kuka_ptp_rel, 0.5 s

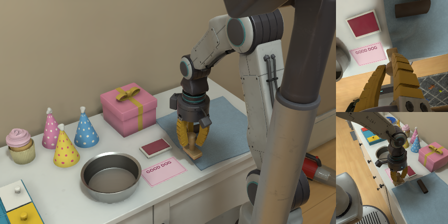R joints 5 19 121 41 -5, 397 -29 85, 0 0 -100, 0 -100 0, 27. Torso joints 422. Camera -308 535 810, 68 -46 -57, -56 -83 1

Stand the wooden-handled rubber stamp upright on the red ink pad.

PTP_REL {A1 -1.07, A2 1.15, A3 -1.97, A4 0.78, A5 -12.39}
GRIP(18.5)
